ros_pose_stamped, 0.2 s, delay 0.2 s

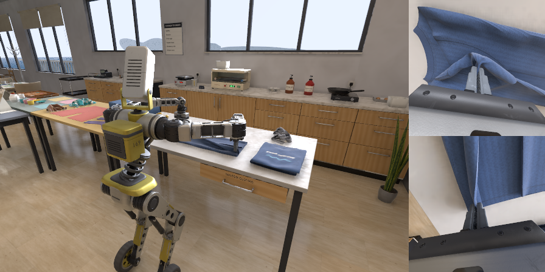R 483 -374 865, 0 0 -100, 100 0 0, 3. L 588 130 897, 0 0 -100, 0 -100 0, 4. Base. Camera -684 -803 1448, 81 46 -37, 50 -87 1
right_pose: {position: {x: 0.4825, y: -0.3739, z: 0.8655}, orientation: {x: -0.709, y: -0.705, z: -0.001, w: 0.001}}
right_gripper: {position: 0.0035}
left_pose: {position: {x: 0.5881, y: 0.1300, z: 0.8969}, orientation: {x: -1.000, y: 0.002, z: 0.002, w: 0.000}}
left_gripper: {position: 0.0039}
base: {forward: 0.0000, left: 0.0000, turn_left: 0.000}

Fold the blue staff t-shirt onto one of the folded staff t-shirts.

right_pose: {position: {x: 0.4865, y: -0.3732, z: 0.8569}, orientation: {x: -0.709, y: -0.706, z: -0.001, w: 0.001}}
right_gripper: {position: 0.0019}
left_pose: {position: {x: 0.5999, y: 0.1308, z: 0.8665}, orientation: {x: -1.000, y: 0.001, z: -0.001, w: 0.001}}
left_gripper: {position: 0.0011}
base: {forward: 0.0002, left: 0.0000, turn_left: 0.000}
